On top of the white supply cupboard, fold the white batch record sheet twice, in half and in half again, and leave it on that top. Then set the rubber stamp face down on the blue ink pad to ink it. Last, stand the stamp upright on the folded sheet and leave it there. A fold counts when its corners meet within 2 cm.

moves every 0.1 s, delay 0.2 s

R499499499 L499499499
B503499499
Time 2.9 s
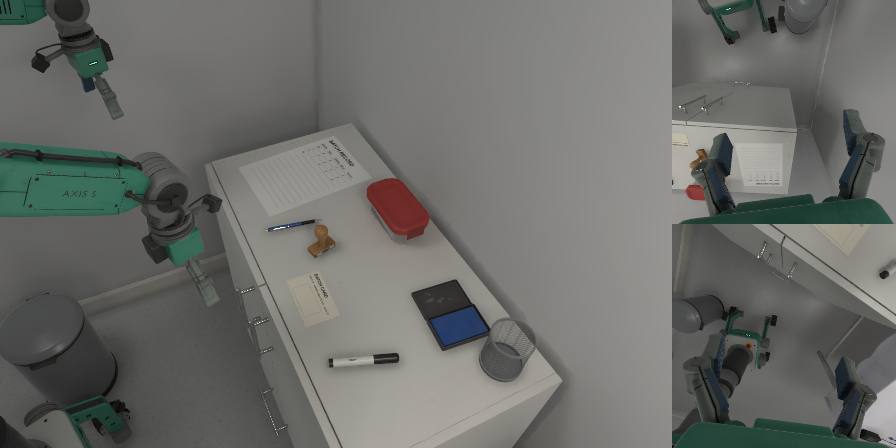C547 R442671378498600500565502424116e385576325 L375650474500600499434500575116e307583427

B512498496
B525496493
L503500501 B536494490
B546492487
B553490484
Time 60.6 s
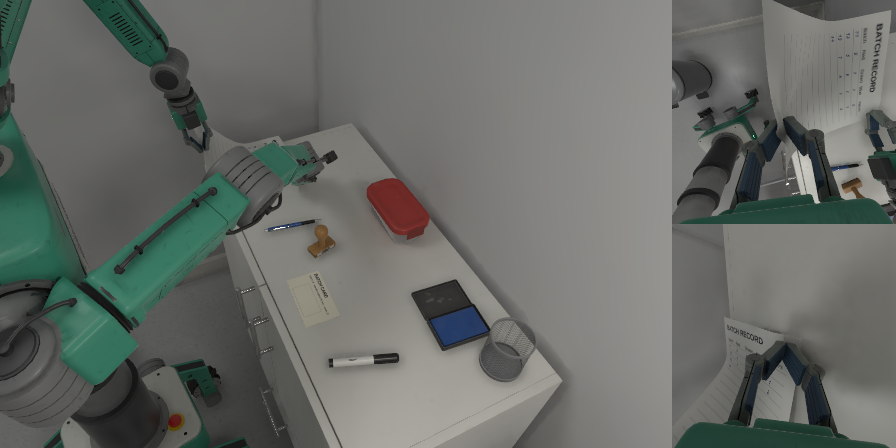C547 R478718496484573567513569428000e463632391 L417692496511599506590488542003e369566480

L511495504497500505500
L514494506497500507500
L517493507496500508500
L519493508496500509500
L520495509496500509500
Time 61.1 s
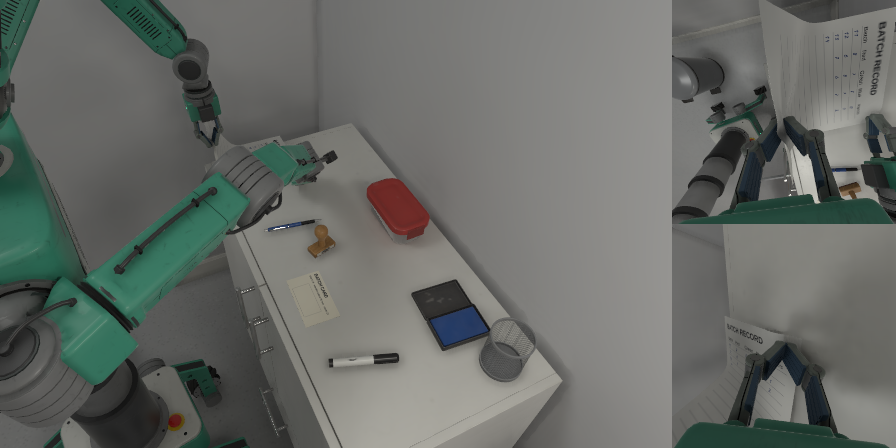C547 R478718496484573567513568428000e463632391 L423690499500600500591500542003e370571486

L520497508496500508500
L520499508497500507500
L519501508497500507500
L519502507497500507500
L519503507498500505500
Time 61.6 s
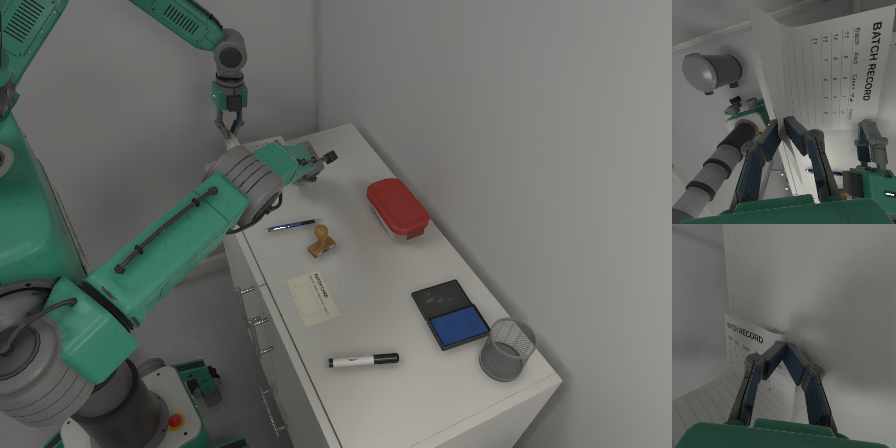C547 R478718496484573567513568428000e463632391 L434689504484598492589518541003e379581490

L519504507499500503500
L517505507499500503500
L516506506499500503500
L515507506
L513508506
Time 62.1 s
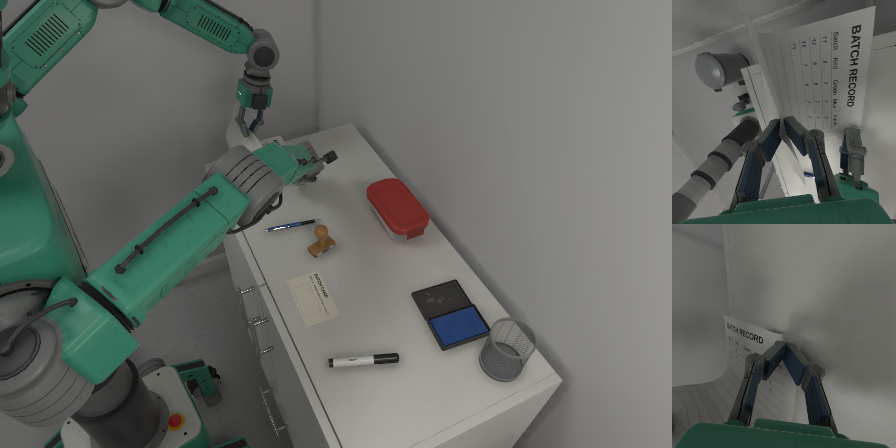C547 R478718496484573567513568428000e463632391 L445691509475596488587528540003e390594491

L511508505
L509508504
L508507503
L507507502
L504504500
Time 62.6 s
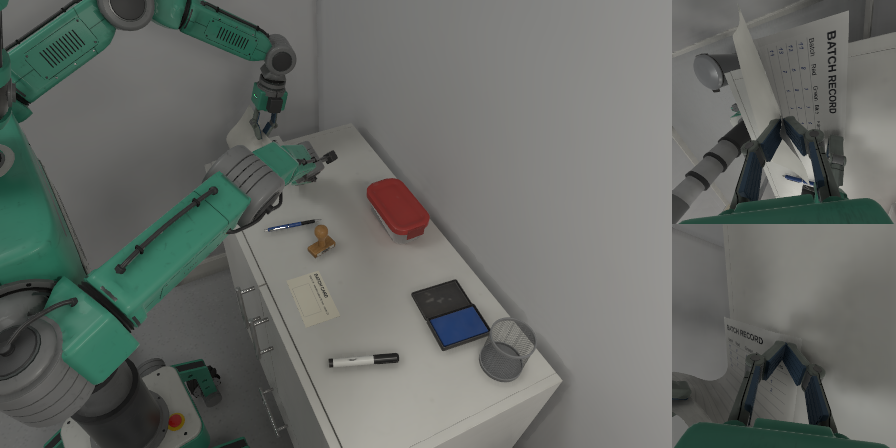C547 R478718496484573567513568428000e463632391 L452696513473595487587530540003e396604491

hold
hold
hold
hold
hold
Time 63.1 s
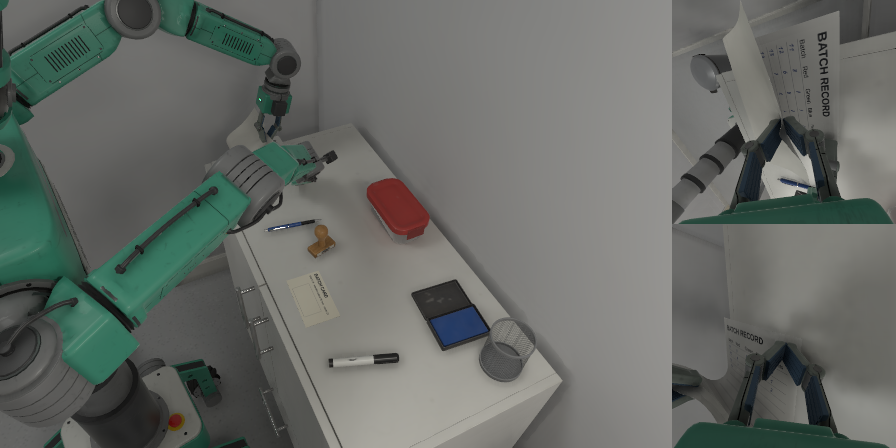C547 R478718496484573567513568428000e463632391 L454699513473596487587529540003e398607491

hold
hold
hold
hold
hold
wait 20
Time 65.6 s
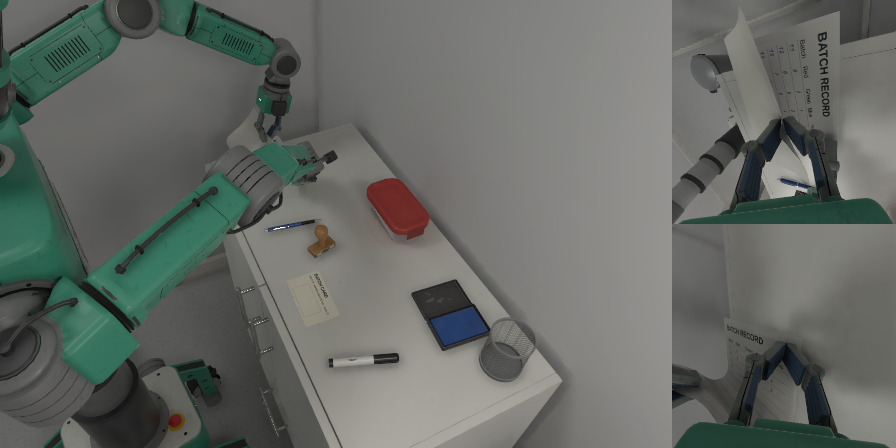C547 R478718496484573567513568428000e463632391 L454699513473596487587529540003e398607491

hold
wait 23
L504499501
L509500503
L510502503
L508502503
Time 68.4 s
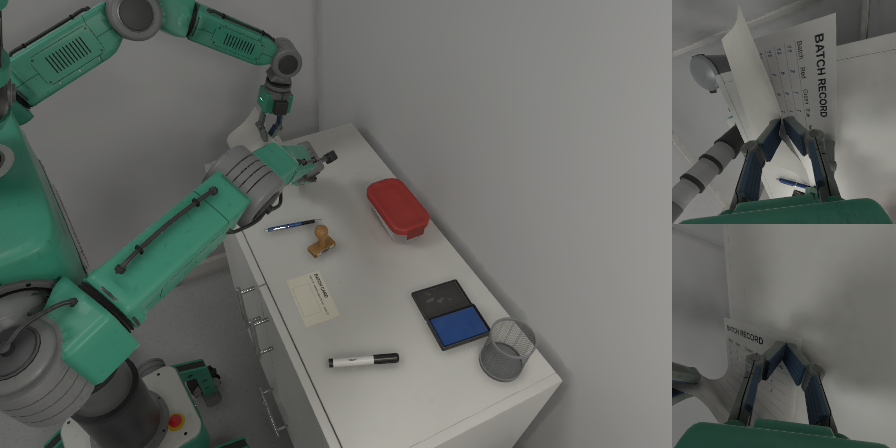C547 R478718496484573567513568428000e463632391 L455699514473596487587529540003e398608490

L507503502
L506503501
L505505501
L505506502
L504508502
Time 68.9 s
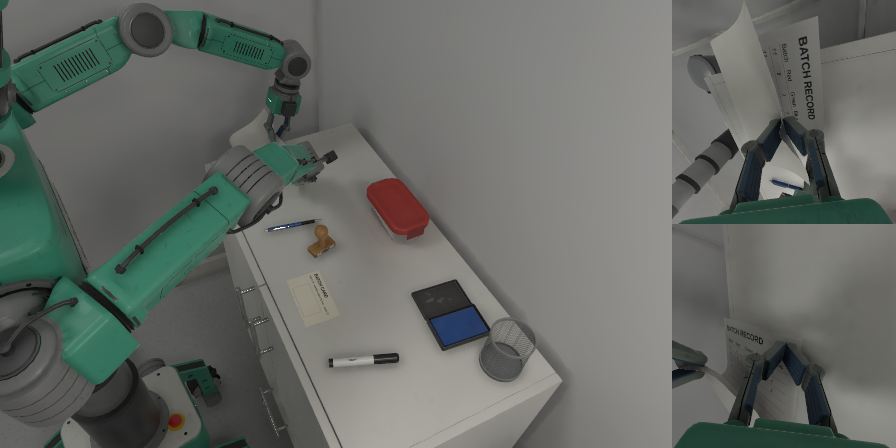C547 R478718496484573567513568428000e463632391 L460701516473596487587529540003e402616489

L503509501
L502510500
L502510500
L502509500
L500509500
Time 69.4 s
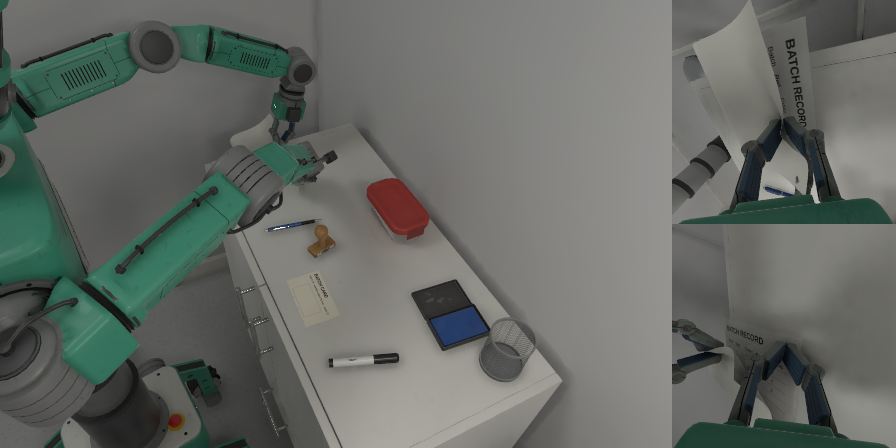C547 R478718496484573567513568428000e463632391 L462707518473596487587530540003e404624488

L500508500
L500508499
L500508499
L499508498
L499505498
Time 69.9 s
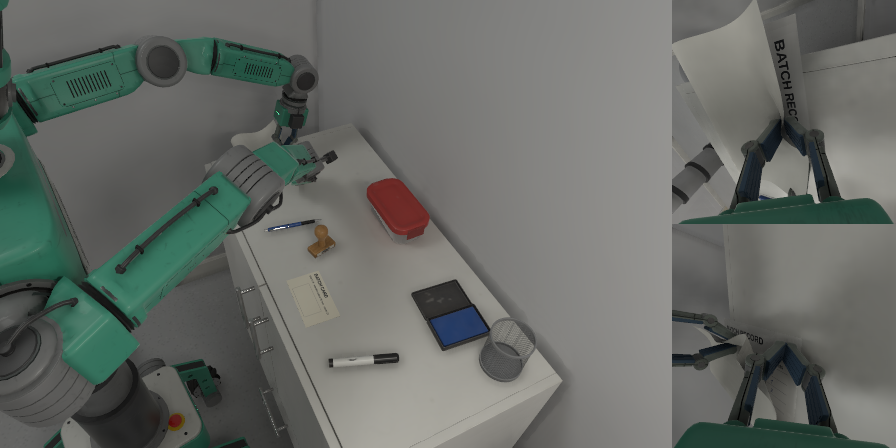C547 R478718496484573567513568428000e463632391 L463713518473596487587530540003e406631487

hold
hold
hold
hold
hold
L497497497
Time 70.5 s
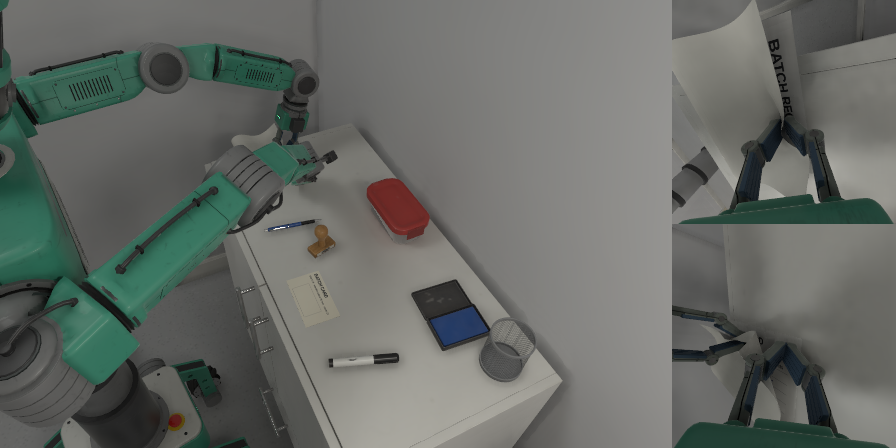C547 R478718496484573567513568428000e463632391 L464715519473596487587529540003e406635487

L496497497
hold
hold
hold
hold
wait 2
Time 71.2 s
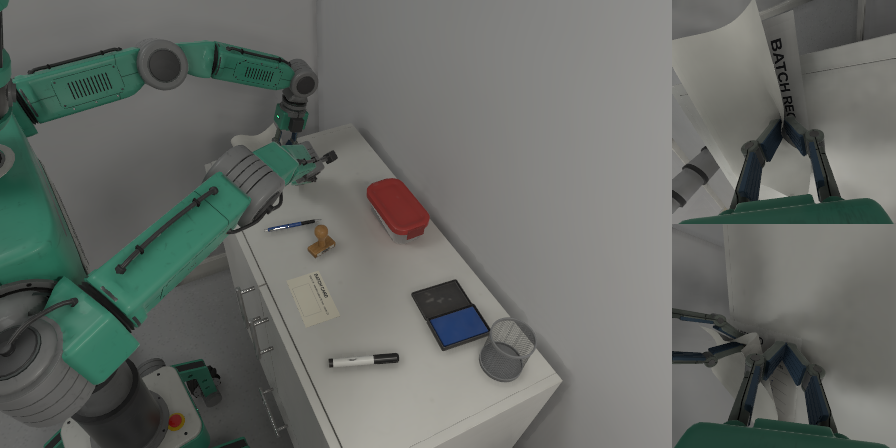C547 R478718496484573567513568428000e463632391 L463715518473596487587529540003e406633487

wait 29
L499501498
L500503498
L500504497
L499503497
L498503498
L498502498
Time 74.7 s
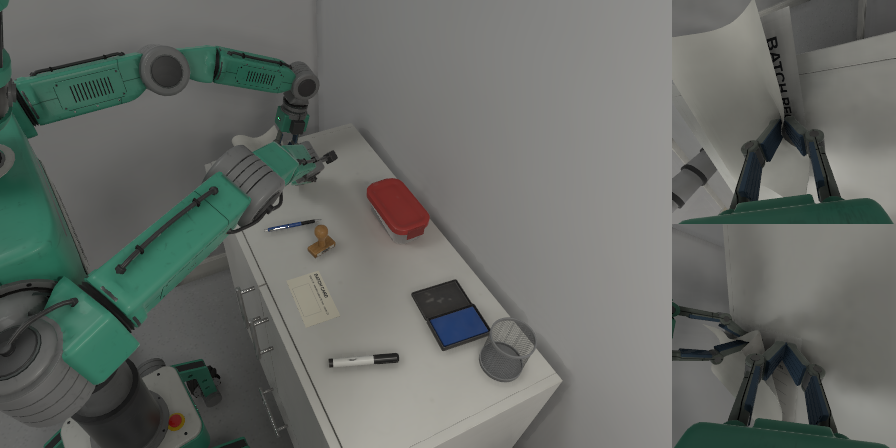C547 R478718496484573567513568428000e463632391 L464717518473596487587530540003e406636486

L498502498
hold
L498502497
hold
hold
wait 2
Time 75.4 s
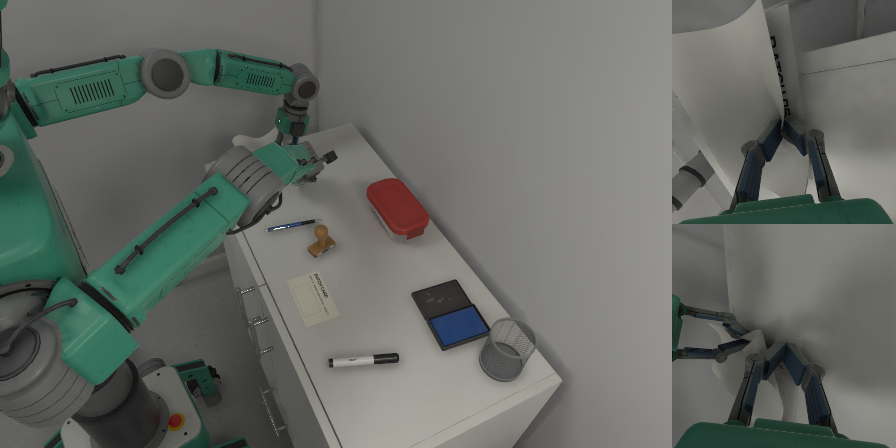C547 R478718496484573567513568428000e463632391 L464718518473596488587529540003e407638486

Re502509499
Re506512496
Re507513495
R499501498499500501500e507512496 L498502498
Re507513496
Re507514495
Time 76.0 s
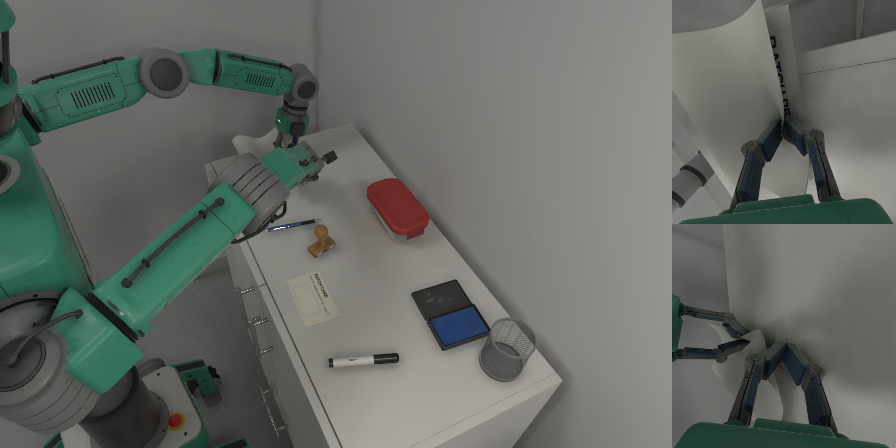C547 R478718496484573567513569428000e465634390 L464718518474596488587529540003e406638487

R499501498500500500500
L498502498
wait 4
R499501499
Re520549479
hold
hold
R500499496
R501496493
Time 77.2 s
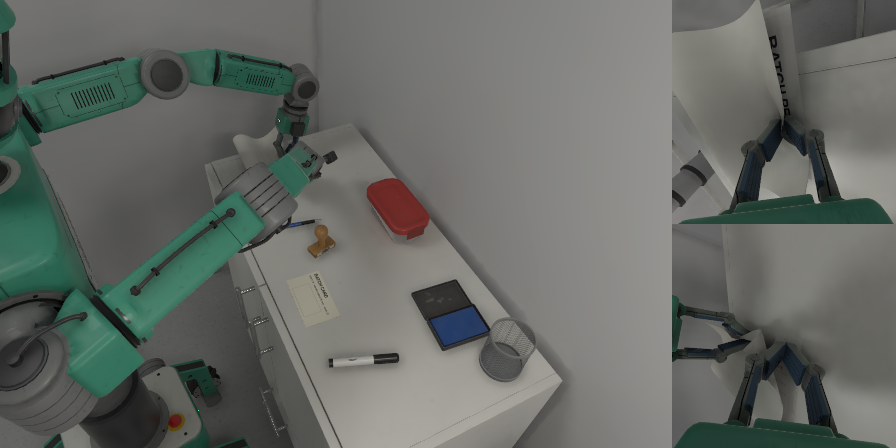C547 R478718495484573566513568428000e468636387 L464718518474596488587529540003e406638487

R502492490
R503489488
R504487485
R503485482e538522465
R502483482e548560449
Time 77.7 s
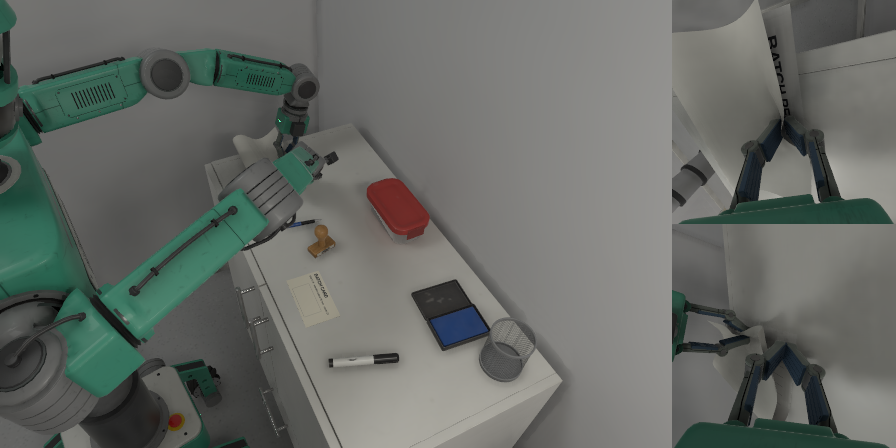C547 R479716492484573566513568428000e471632385 L464718518474596487587529540003e406638487

R507481482
R510469485
R504462493502504496500
R484477500499501498500
R473484505e492487511 Le503510495
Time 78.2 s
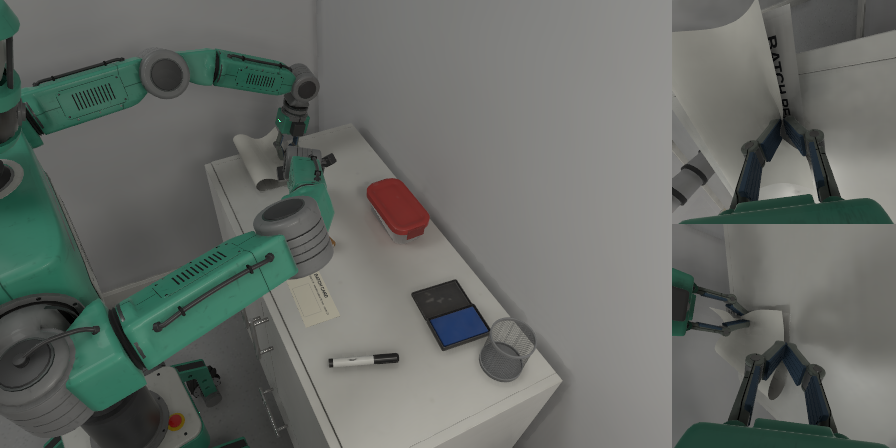C547 R478709485483574566513568428000e485639370 L464718518474596488587529540003e406638487

R473486506498500500500
R475491507498500500500
R476496511e489499516
R475500515
R475502518
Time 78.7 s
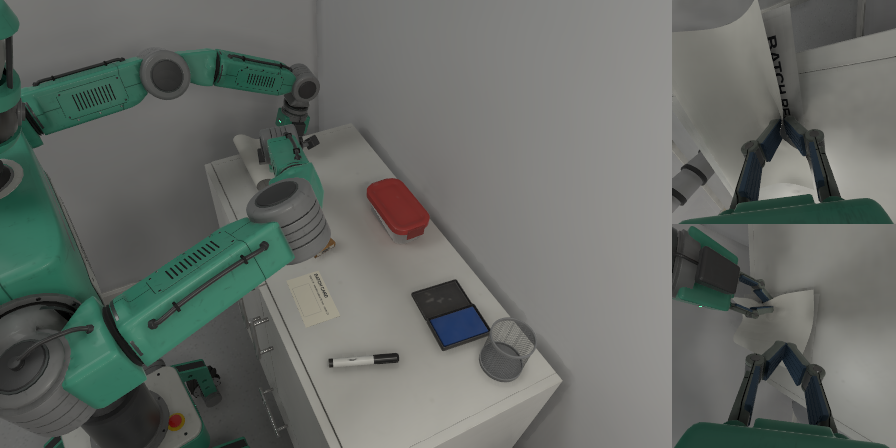C547 R466700487485575564513566426000e481630374 L464718518474596488587529540003e406638486

R474505518
R478503517e482512519
R482503515
R488505511
R492507506
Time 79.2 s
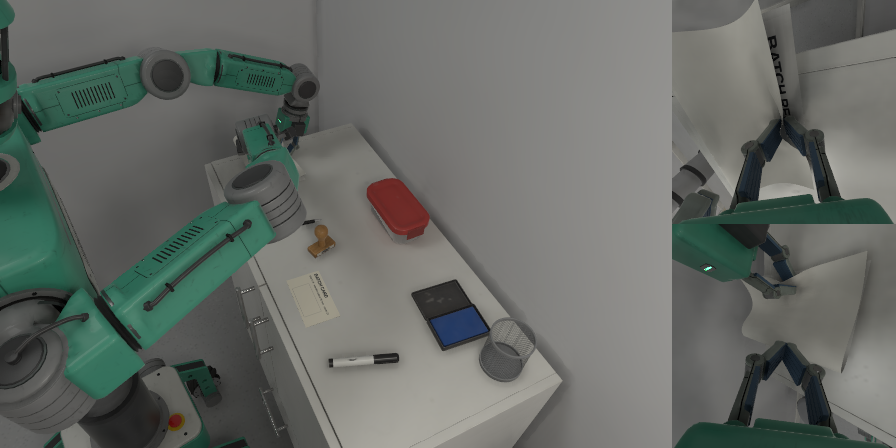C547 R453702496485576564513565425000e472633384 L464718518474596487587529540003e407638486

R496503502
hold
hold
hold
R499504504
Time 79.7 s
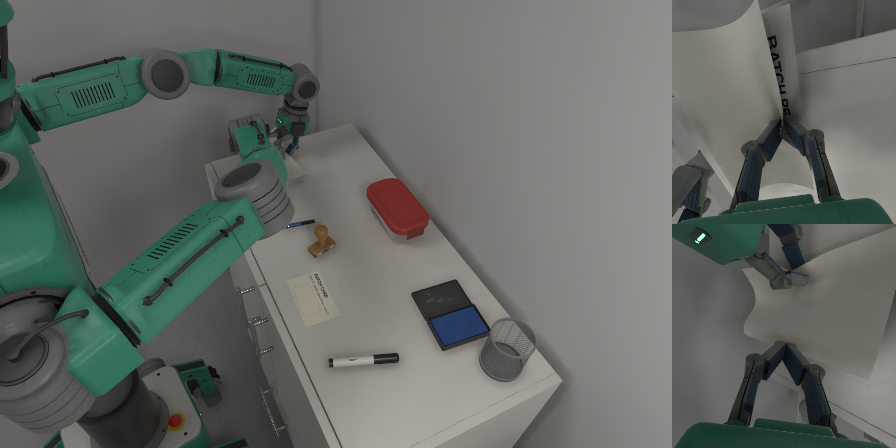C547 R449705500485576564513565426000e468635388 L464718518474596488587529540003e407638486

R497509509
R495511508
R497509506
R497509503
R497509500
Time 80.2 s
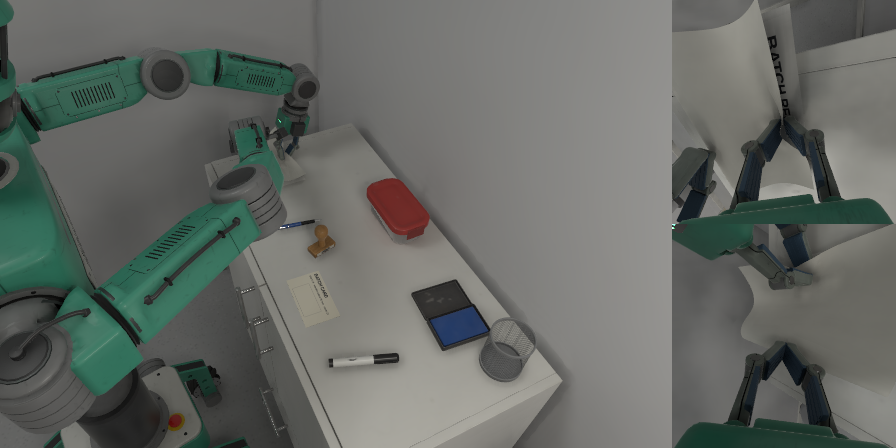C547 R448709504485576564513565426000e464639390 L464718518474596488587529540003e407638486

R497508499
R496508498
R495507498
R495506498
R494505497
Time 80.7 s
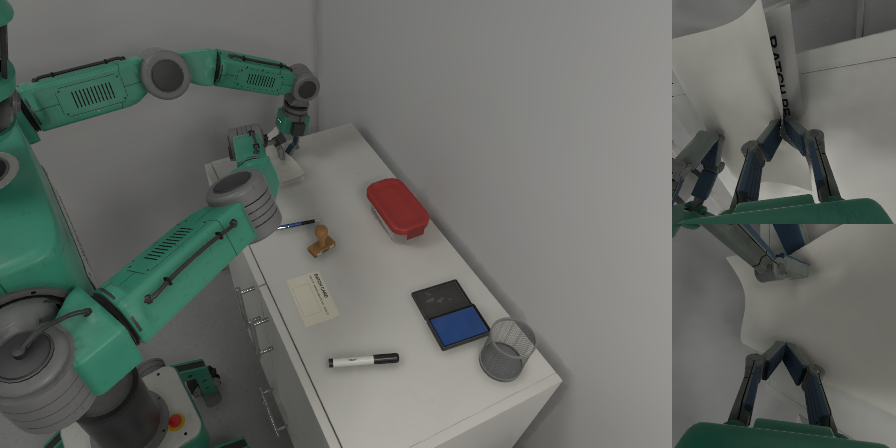C547 R446714504485576564513565426000e462643392 L464718518474596488587529540003e407638486

R493504495
R493503495
R494503496
R495502497
R497502497
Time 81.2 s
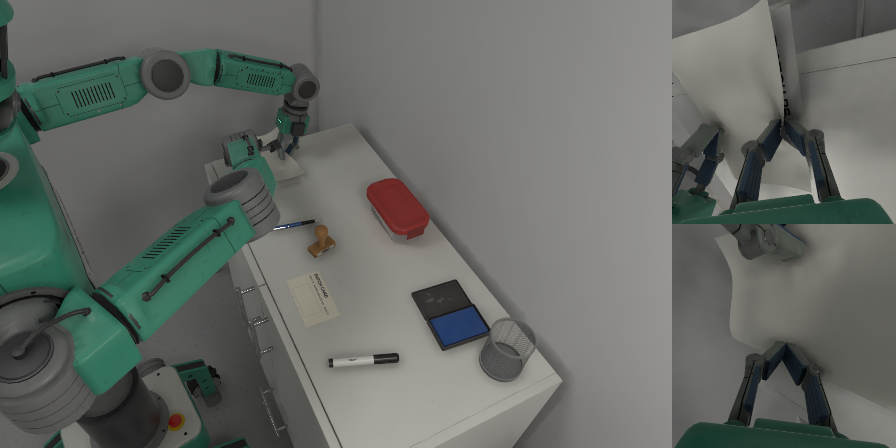C547 R443718503485575564513566426000e461643393 L464718518474596488587529540003e407638486

R499503498
R499503498e500510500
hold
hold
hold
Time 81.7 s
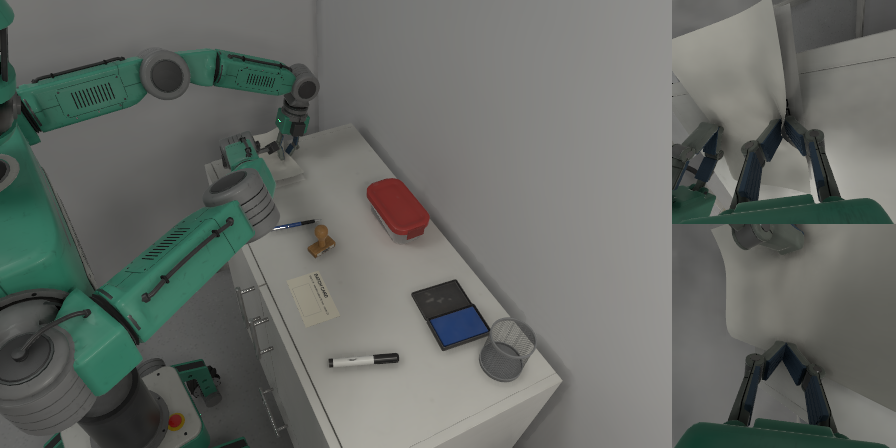C547 R442718503485575564513566426000e461644393 L464718518474596488587529540003e407638486

hold
R499498497
R500493495
R504493487
R508497480
R506504483
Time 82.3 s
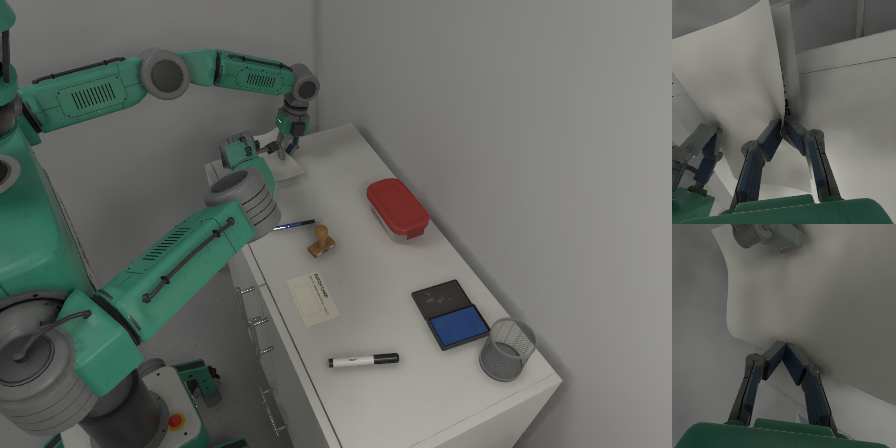C547 R442717502485575564513566426000e462642392 L464718518474596488587529540003e407638486

R502509491
R499506496
hold
R500499497
R502494494
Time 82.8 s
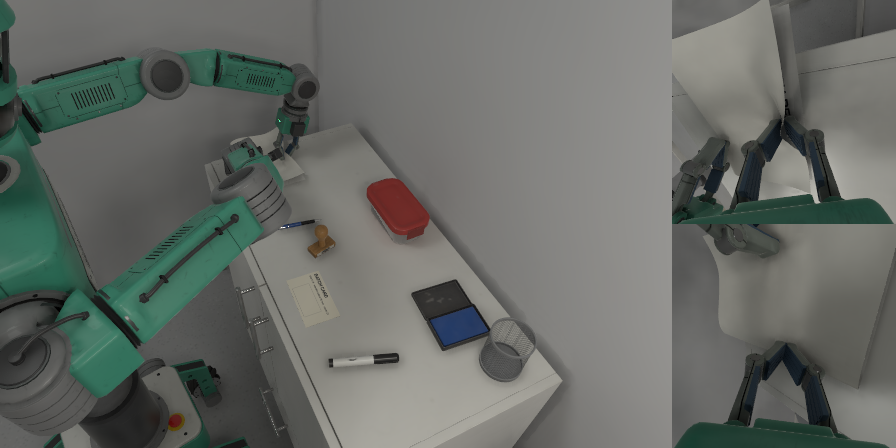C547 R445718496485575564513566426000e466638389 L464718518474596488587529540003e407638486

R505493486e511495491
R509496480
R507503484
R503506492
R499506496
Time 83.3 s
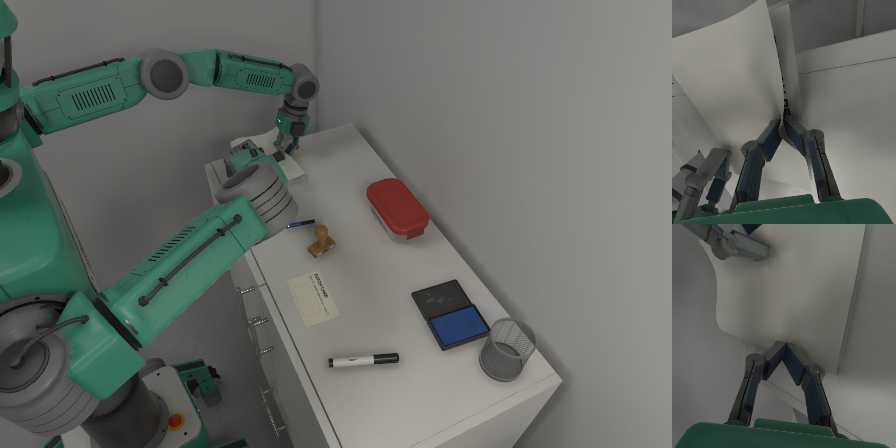C547 R447717491485575564513566426000e470634386 L464718518474596488587529540003e406638486

hold
R500498497
R502493494
R506493486
R509497480e514493488
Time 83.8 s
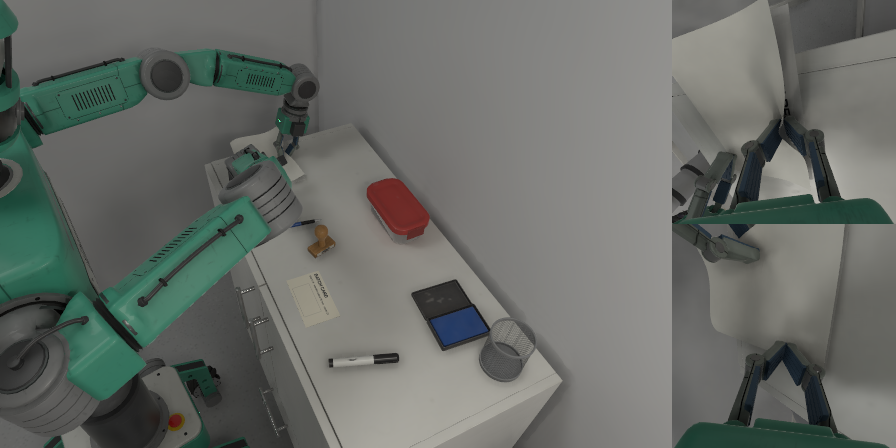C547 R448718489485575564513566426000e471633385 L464718518474596488587529540003e406638486

R506503484
R503508492
R499508496
hold
hold
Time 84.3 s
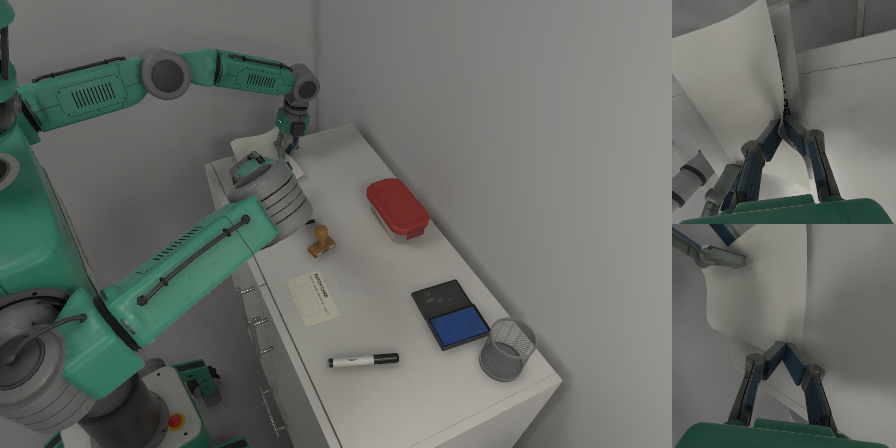C547 R451718483485575564513566426000e475630381 L464718518474596488587529540003e407638486

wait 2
L497497498
L497493498500500500517
L499491499500500500500
L500492499500500500538
hold
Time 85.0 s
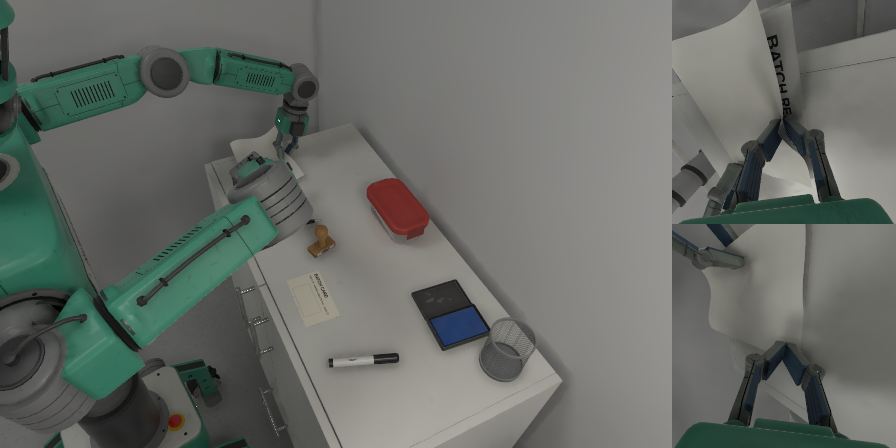C547 R451718483485575564513566426000e475630381 L463717518474596488587529540003e406636487

L500495499500500500532
L500493499
L500491499501500498512
L501488498
L500485499501500498493
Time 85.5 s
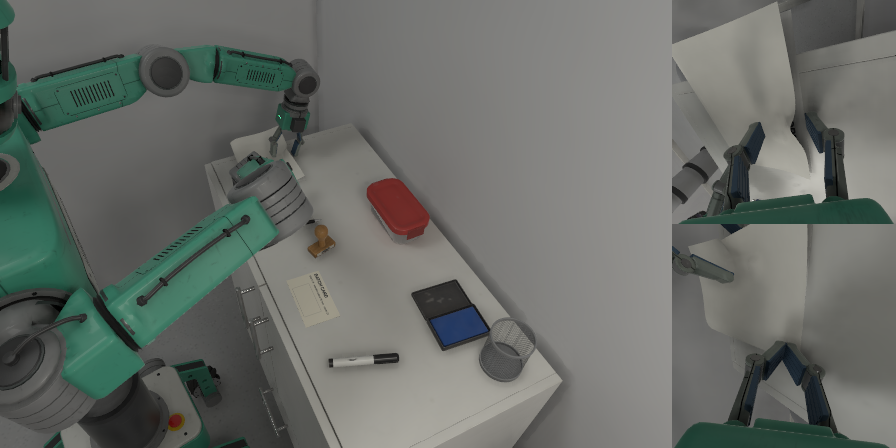C547 R451718483485575564513566426000e475630381 L464714518474596487587529540052e407636486

L497482499502500497500
L493479499503500495488
L489480498503500494500
L485484496502500495485
L481489495502500495500
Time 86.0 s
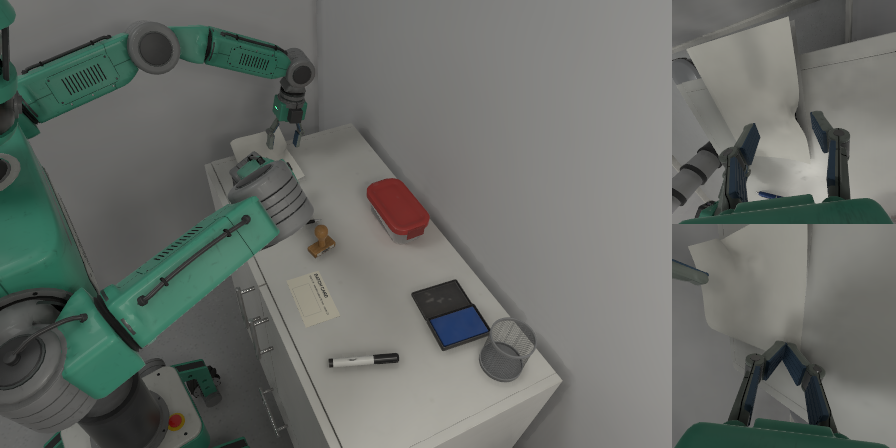C547 R452718483485575564513566426000e475630381 L464706518480597491589522541054e403622488

L478495494502500495488
L473498493502500495500
L470498492502500495487
L470497492503500495500
L473499493503500495500
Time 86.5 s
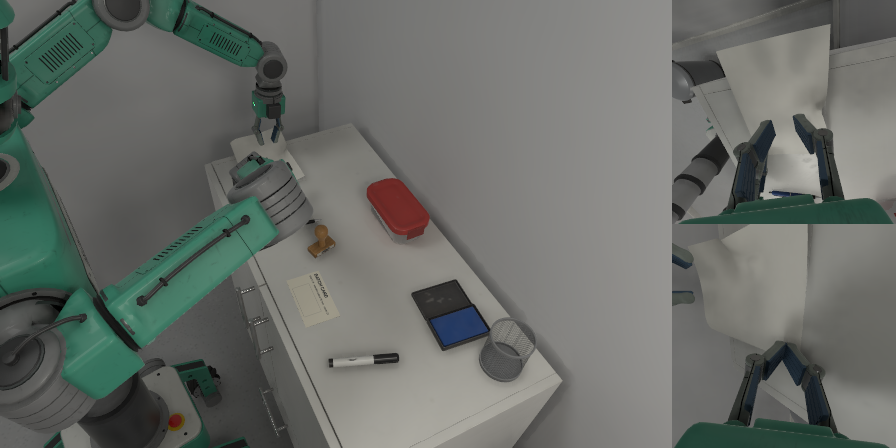C547 R451718483485575564513566426000e475630381 L452702516490599495590511541026e392601491

L479502493502500496496
L482505494501500498489
L485509494500500498500
L487512496
L493508498501500499500
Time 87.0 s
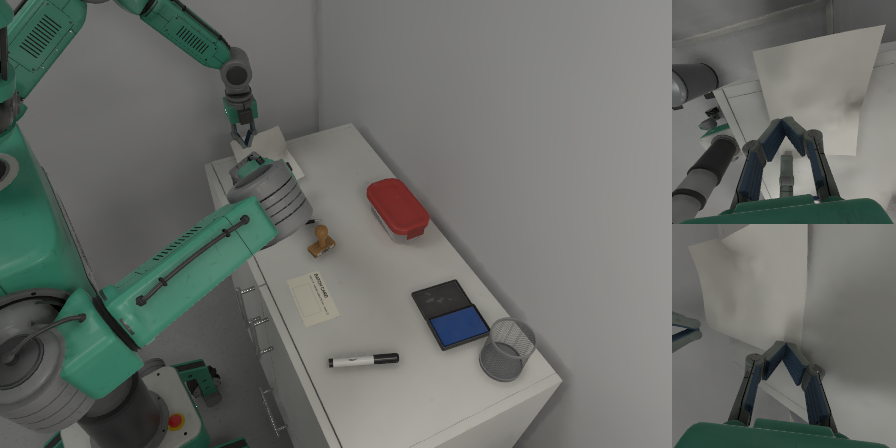C547 R451718483485575564513566426000e475630381 L439704512498600500591502542000e382590492

L498502498
hold
hold
hold
hold
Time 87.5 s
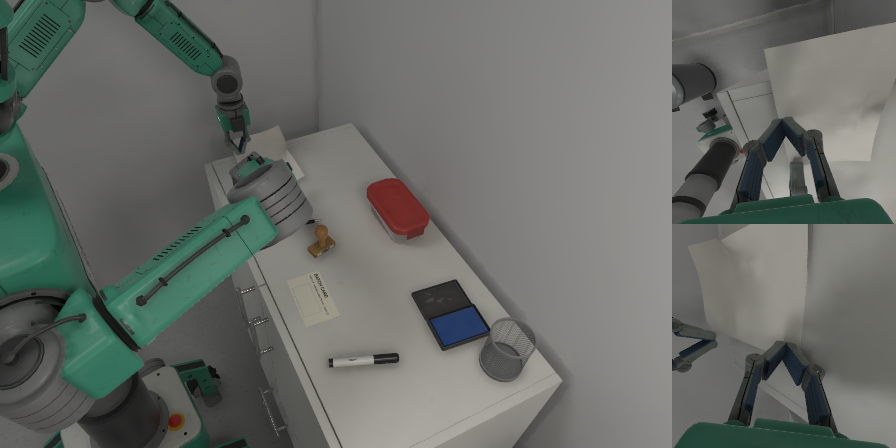C547 R451718483485575564513566426000e475630381 L435707511500600500591500542000e382590492

L501499500
L502499500
hold
L500499499
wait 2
L500508498
L500517498
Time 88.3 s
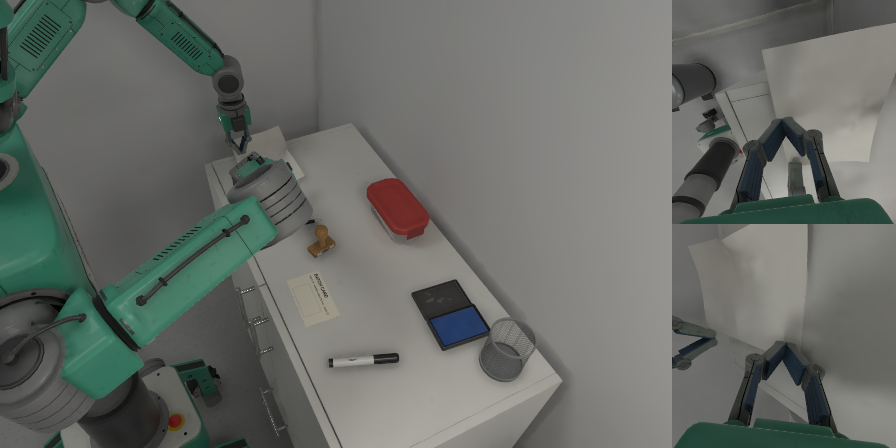C547 R451718483485575564513566426000e475630381 L436708512500600500591500542000e382590492

L499520497
L498518497
L498515498
L499511499
L499506499
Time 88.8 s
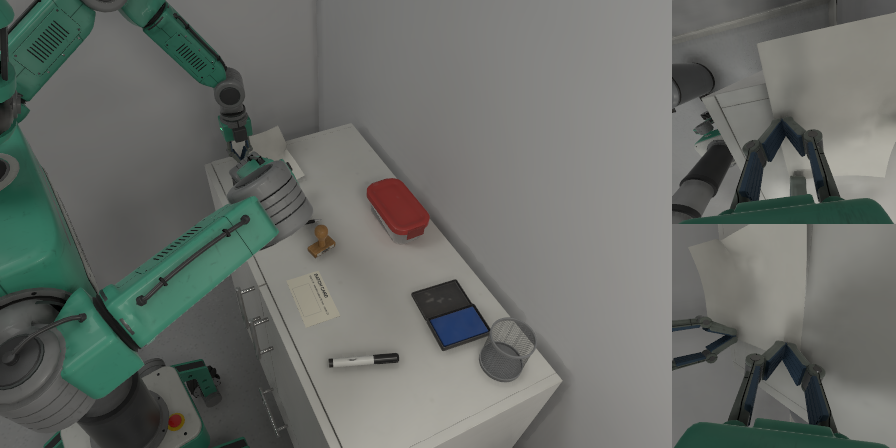C547 R451718483485575564513566426000e475630381 L436716511500600500591500542000e386595493

L499503499
L499499500
L497494503
L493493513
L489496521
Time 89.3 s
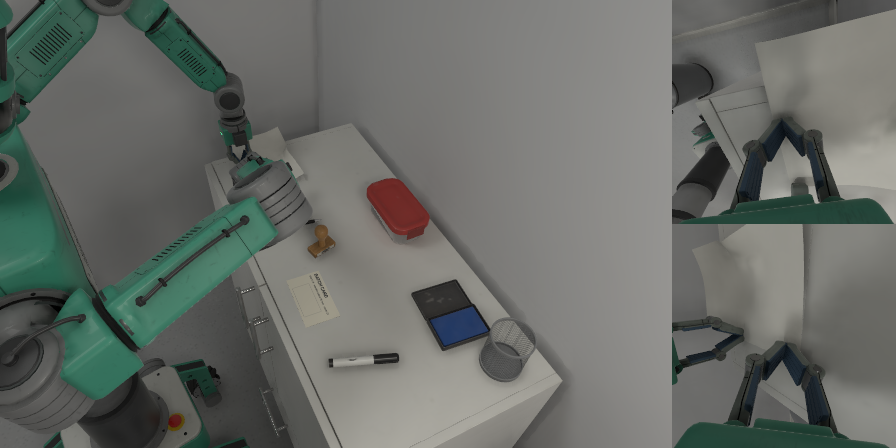C547 R451718483485575564513566426000e475630381 L435718511500600500591500542000e386596493

L492503516
L496508507
L499505501
hold
hold
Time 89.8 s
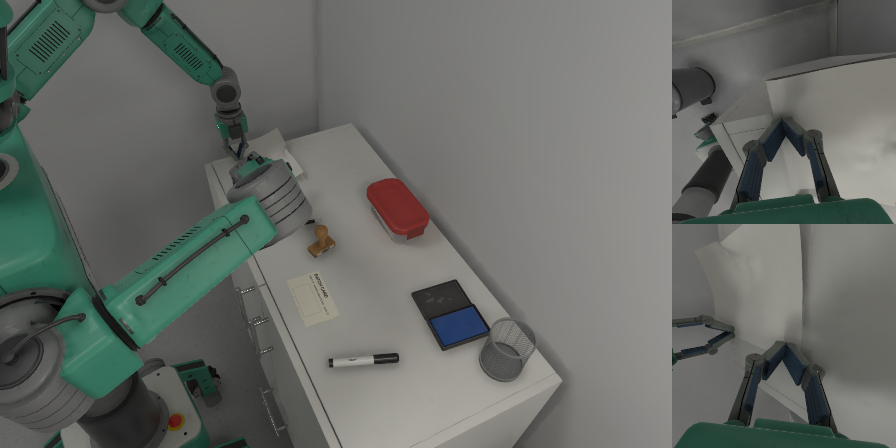C547 R451718483485575564513566426000e475630381 L432718518500600500591500542000e382597497

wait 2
L499502500
L499494499
L500486499
R499503497 L502482498
L505483497
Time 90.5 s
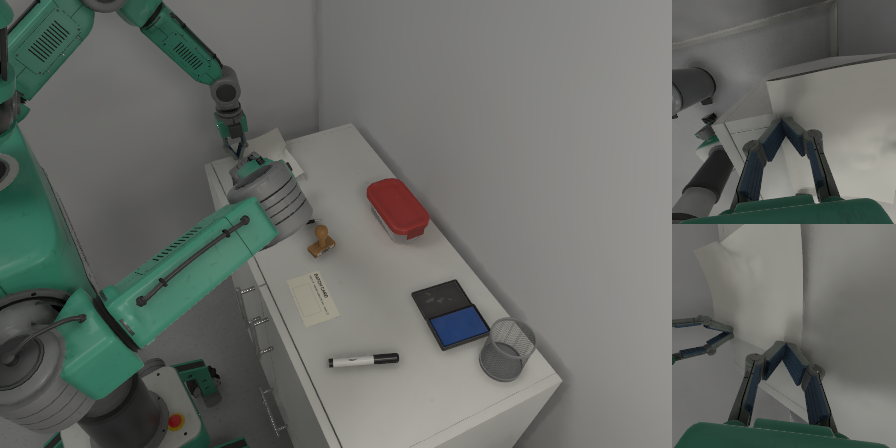C547 R451718483485575564513566426000e475630381 L432717518500600500591500542000e382597497

L511487497
L517490498
L524492499
L530492499
L535493499
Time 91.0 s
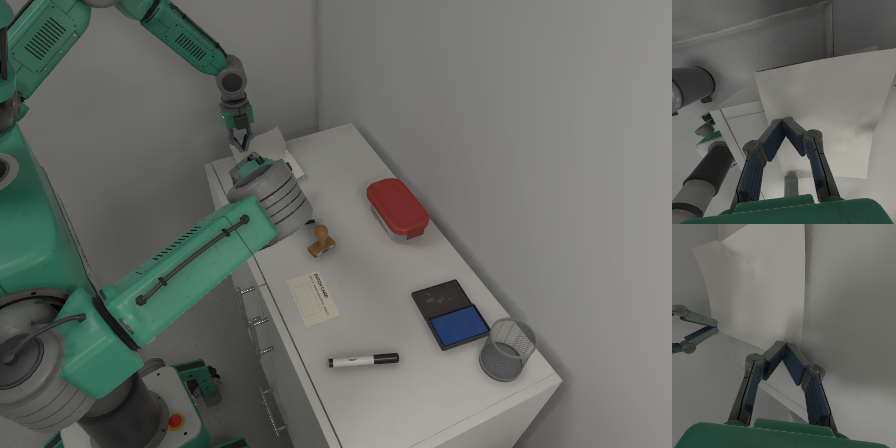C547 R451718483485575564513566426000e475630381 L438710518500600500591500542000e382594495

L536494500
L532495500
L527498500
L522502500
L517507500
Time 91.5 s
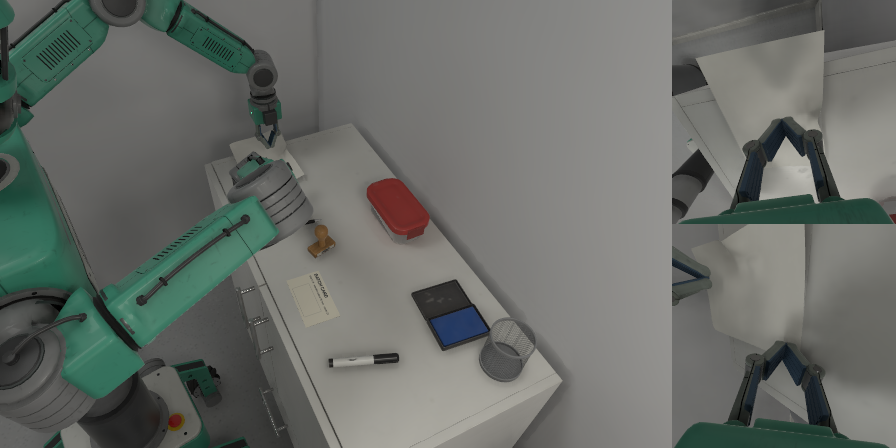C547 R451718483485575564513566426000e475630381 L456707518500600500591500542000e391602492

L513511500
L510513500
L506512500
L503510500
L501509500
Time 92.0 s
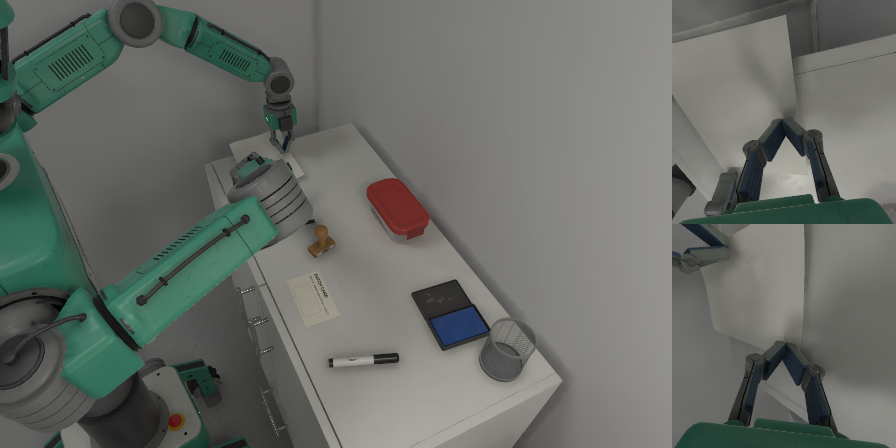C547 R452718483485575564513566426000e475630381 L464713519500600500591500542000e397612491

L501508500
L500506499
L500504498
L500502499
L500503499
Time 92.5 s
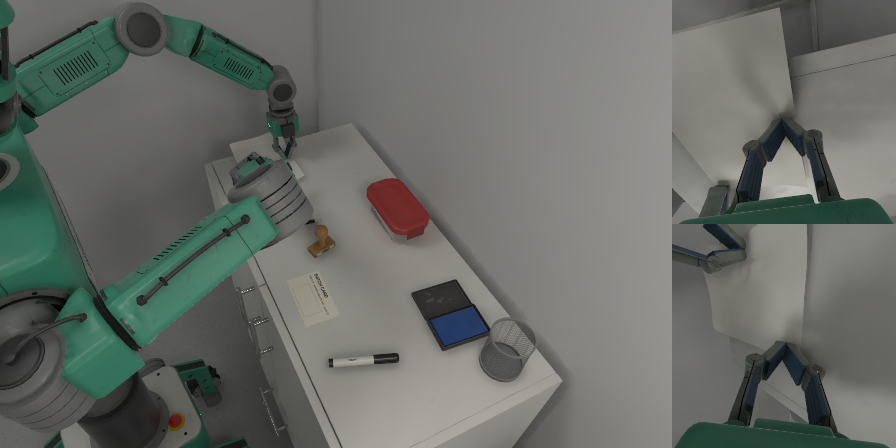C547 R451718483485575564513566426000e475630381 L465718519500600500591500542000e399616491

hold
hold
R500497497 L498492498500495500514
R500492496 L497481498500490500512
R500487496 L497476498500488500500
R500484495 L495480496500488500519
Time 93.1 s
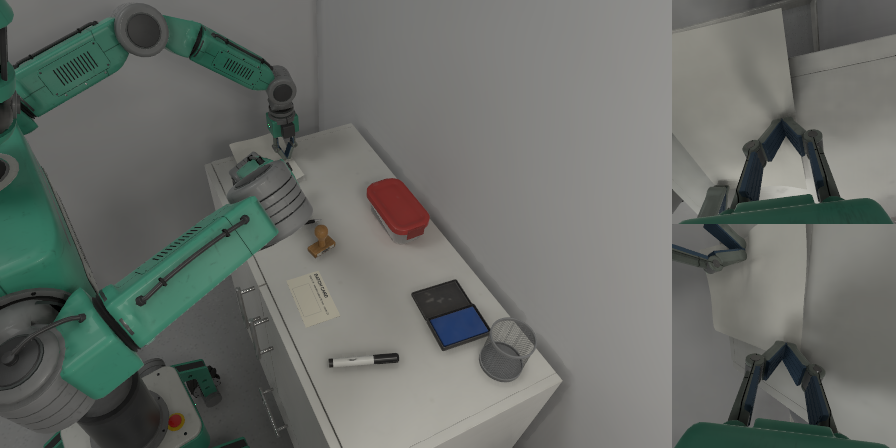C547 R452718483485575564513566426000e475630381 L465718519500600500590500544000e399616491

R503485494 L493487495500486500500
R505486491500499500500 L492492495500483501515
R509486488 L490495494500481500500
R512485486500499500500e514500483 L487496493500481500521
R514486485500499500500 L485495493500482500500
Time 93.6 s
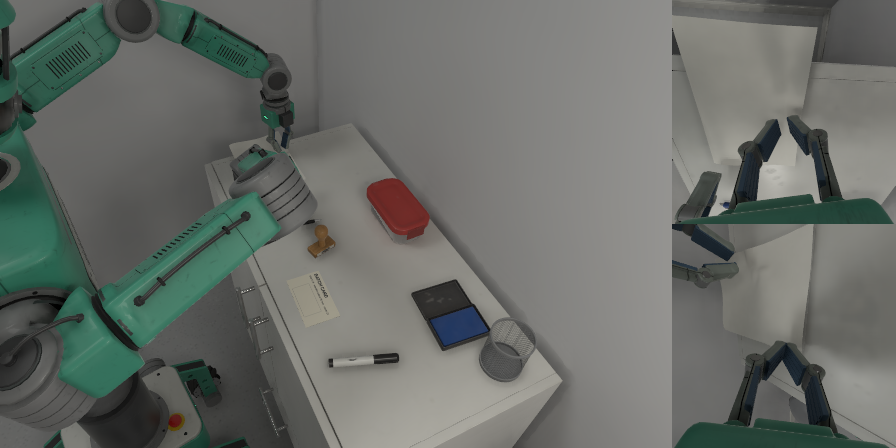C547 R454711481484576564514565426000e477624378 L462709518500600500575500566014e397607489

R514489486500498500500 L483496493500482501507
R514491489 L483496493500481500500
R513495492500499500500 L482497493500481500508
R512497496500499500500 L482497493500482500500
R512499498500499500500 L482497493500482500508
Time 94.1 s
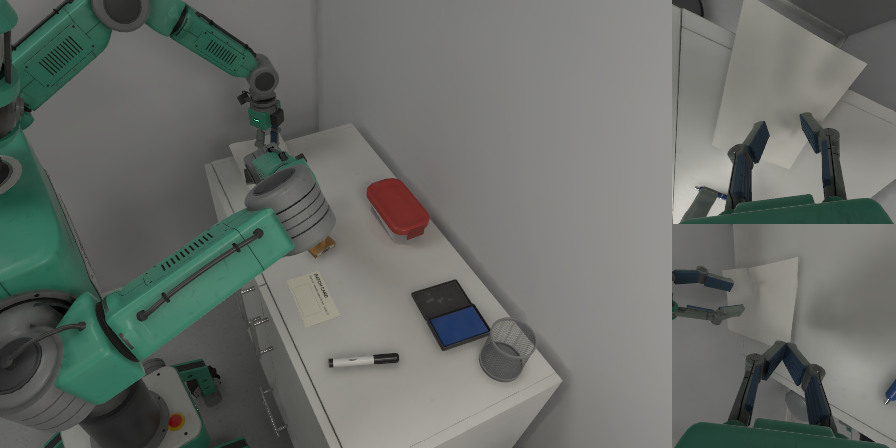C547 R462705474483576563515565426000e484622369 L453708514500600500546500589041e394599485

R513499499500499500500 L483497493500481501500
R515499500500499500500 L485498493500481501508
R514499501 L486498493500482500500
R512501501500499500500 L488498494500482500500
R508499501 L489500495500482500500
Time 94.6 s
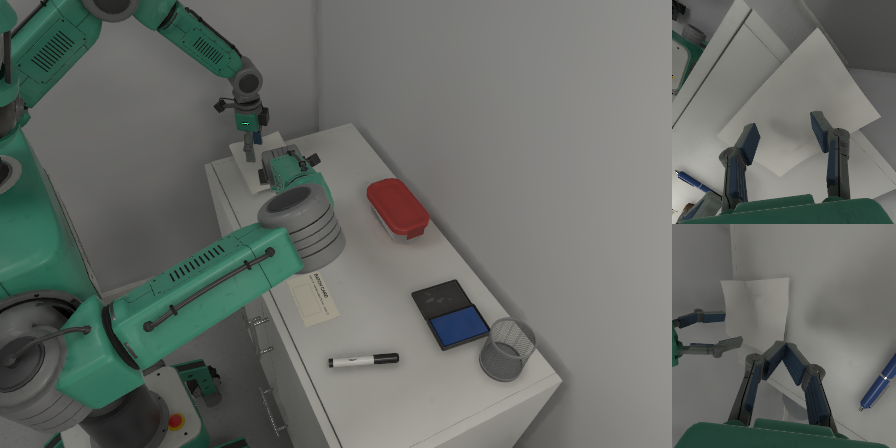C547 R469705474482576563517565426000e488627365 L444708510500600500512500599064e393592481

R506500499501499500500 L491503496500483500503
R503499499501499500500 L492506496500484500500
L492509496500484500503
L494510497500484500500
L496509497500485500500
